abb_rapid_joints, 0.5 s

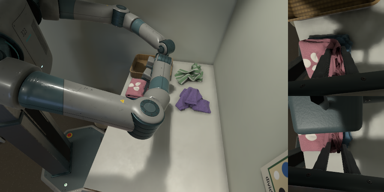R joints 69 22 -87 89 -94 77 -167, 563 -17 77, -20 22 -95, 76 -58 -29, 30. L joints 73 15 -91 74 85 -93 -54, 604 70 76, -25 11 -96, 87 -40 -27, 30. Torso joints 779. Base. Camera 398 -645 772, 15 66 -74, 97 -23 -1
T_ROB_R: MoveAbsJ [69.1,22.3,-87.4,89.3,-93.5,77.0,-167.4], vmax, fine, tool0;
T_ROB_R: g_MoveTo 30.3;
T_ROB_L: MoveAbsJ [73.2,14.6,-91.0,74.1,84.9,-93.3,-54.2], vmax, fine, tool0;
T_ROB_L: g_MoveTo 30.1;
Set_torso [778.9];
Set_base [0.0,0.0,0.0];

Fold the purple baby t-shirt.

T_ROB_R: MoveAbsJ [71.4,22.7,-87.1,91.0,-94.1,78.4,-164.8], vmax, fine, tool0;
T_ROB_R: g_MoveTo 36.3;
T_ROB_L: MoveAbsJ [74.7,15.5,-89.8,76.7,84.6,-93.4,-52.8], vmax, fine, tool0;
T_ROB_L: g_MoveTo 36.1;
